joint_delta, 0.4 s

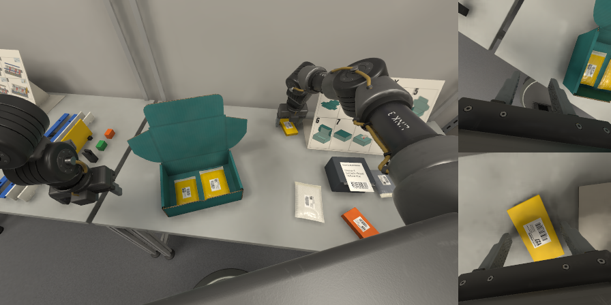R joints 85 26 -128 41 -50 16 -49, 694 -442 23, 19 -10 -98, -25 -97 5, 84. L joints 110 36 -118 136 -69 -12 7, 428 246 171, 20 0 -98, 1 -100 0, 50. Torso joints 811. Head -14 52. Camera 124 -19 650, 60 -15 -79, -24 -97 0

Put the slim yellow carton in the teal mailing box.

R493496499489505503499459 L500500500499500500499500 E500500
